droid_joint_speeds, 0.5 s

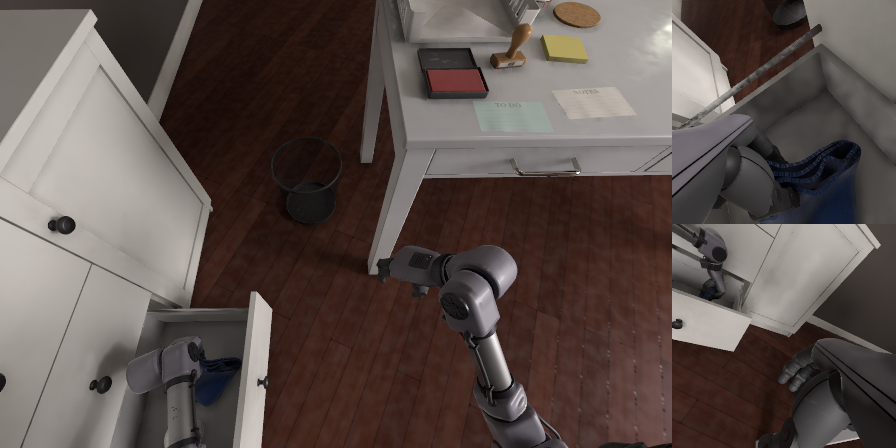R joints -11 10 139 30 -94 -24, 355 -223 487, 0 0 -100, 76 64 0, 60, tips 15 9 125, 24 84 125, 5 84 125, -11 40 66, -27 37 60. L joints 3 7 75 12 -63 -18, 395 322 212, -37 9 -92, -90 23 38, 6, tips 13 -30 126, 21 -50 126, 5 -52 125, -12 -43 56, -28 -40 51. Torso joints 51. Base. Head -20 62. Camera 220 -22 1145, 44 -16 -88, -34 -94 0

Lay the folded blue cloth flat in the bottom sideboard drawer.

[0.00, -0.01, 0.00, 0.00, 0.00, 0.00, 0.37, 0.000, 0.000, 0.000, 0.000, 0.000, 0.000, 0.000, 0.000, 0.000, 0.000, 0.000, 0.000, 0.000, 0.000, 0.000, 0.28, -0.04, -0.70, 0.14, 0.62, -0.20, 1.00, 0.000, 0.000, 0.000, 0.000, 0.000, 0.000, 0.000, 0.000, 0.000, 0.000, 0.000, 0.000, 0.000, 0.000, 0.000, 0.000, 0.000, 0.000, 0.000, 0.00, 0.00]
